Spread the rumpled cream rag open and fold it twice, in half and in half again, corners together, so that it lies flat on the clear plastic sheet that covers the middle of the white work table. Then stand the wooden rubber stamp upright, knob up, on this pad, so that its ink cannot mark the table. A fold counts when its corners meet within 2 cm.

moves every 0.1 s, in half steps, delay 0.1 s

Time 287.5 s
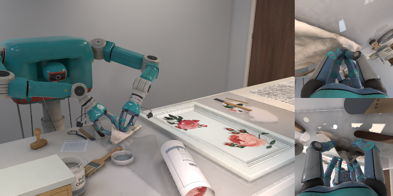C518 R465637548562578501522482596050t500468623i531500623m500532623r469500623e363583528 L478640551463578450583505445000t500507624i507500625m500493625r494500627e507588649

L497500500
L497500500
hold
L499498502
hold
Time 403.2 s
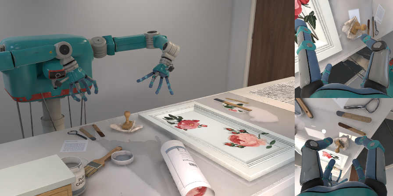C518 R439603558543590504499497600069t500459623i541500623m500541623r459500623e353561521 L512608601461584461472449418099t500557624i593500612m500444623r406500610e511559691

hold
hold
hold
hold
hold
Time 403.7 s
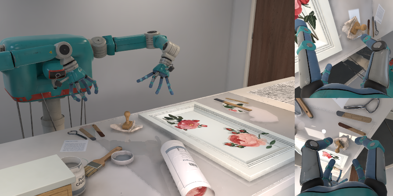C518 R439603557543590504499497600069t500459623i541500623m500541623r459500623e353561521 L512608601461584461472449418099t500557624i593500612m500444623r406500610e511559691

done
